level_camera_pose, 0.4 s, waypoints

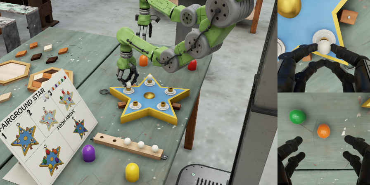R 35 766 1662, 0 100 0, -34 0 -94, 82, tips 18 -49 147, 18 49 147, -18 49 147, -18 -49 147. L -57 855 1331, 0 100 0, -91 0 -42, 20, tips 18 18 146, 18 -17 146, -18 -4 146, -18 7 146. Base. Camera 941, 0 57 82, 100 0 0
R509691665500600500466500406082t500500500i500500500m500500500r500500500 L486714583500600500409500458020t500500500i500500500m500500500r500500500 B500500500

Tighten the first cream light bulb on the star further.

L488714583500600500400500507004t500488495i500518493m500518490r500482491
